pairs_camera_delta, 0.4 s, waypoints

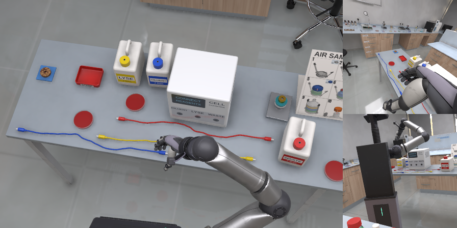R -28 133 1334, -42 64 64, -36 -76 54, 61, tips 13 2 105, 18 76 105, 3 76 105, -10 75 102. Base. Camera 2538, -6 -42 -91

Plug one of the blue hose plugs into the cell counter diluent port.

position x=-25 y=-15 z=+5 rotation rx=-10.7 ry=-16.3 rz=+8.5 grip=-14 thumb thumb_x=+0 thumb_y=+7 thumb_z=+0 index index_x=+0 index_y=-8 index_z=+0 middle middle_x=+0 middle_y=-8 middle_z=+0 ring ring_x=+0 ring_y=-8 ring_z=+0
